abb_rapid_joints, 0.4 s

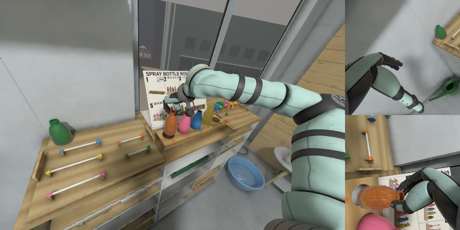R joints 124 93 -92 118 101 -72 39, 558 -285 161, 19 -33 -93, 86 52 -1, 20, tips 13 21 104, 17 53 105, 3 54 105. L joints 34 112 34 103 150 -122 74, 411 373 335, 0 0 -100, -100 0 0, 81, tips 13 10 103, 18 -89 104, 3 -90 105. Torso joints 130. Base. Head -31 19. Camera 226 -48 414, 68 -49 -55, -50 -85 15
T_ROB_R: MoveAbsJ [124.1,93.2,-91.6,118.0,100.5,-72.4,38.9], vmax, fine, tool0;
T_ROB_R: g_MoveTo 19.7;
T_ROB_R: Set_thumb [12.6,21.2,104.4];
T_ROB_R: Set_index [17.5,53.2,105.4];
T_ROB_R: Set_middle [3.3,53.7,105.0];
T_ROB_L: MoveAbsJ [34.4,112.1,33.7,103.3,149.7,-122.4,74.1], vmax, fine, tool0;
T_ROB_L: g_MoveTo 80.6;
T_ROB_L: Set_thumb [12.7,10.4,103.3];
T_ROB_L: Set_index [17.8,-89.1,104.3];
T_ROB_L: Set_middle [3.4,-89.5,105.2];
Set_torso [130.5];
Set_base [0.0,0.0,0.0];
Set_head [-31.4,19.3];

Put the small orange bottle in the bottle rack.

T_ROB_R: MoveAbsJ [123.8,92.9,-91.7,118.6,99.9,-72.4,39.8], vmax, fine, tool0;
T_ROB_R: g_MoveTo 4.5;
T_ROB_R: Set_thumb [13.7,29.6,102.3];
T_ROB_R: Set_index [17.0,47.2,103.5];
T_ROB_R: Set_middle [3.4,51.8,104.2];
Set_base [0.0,-0.2,0.0];
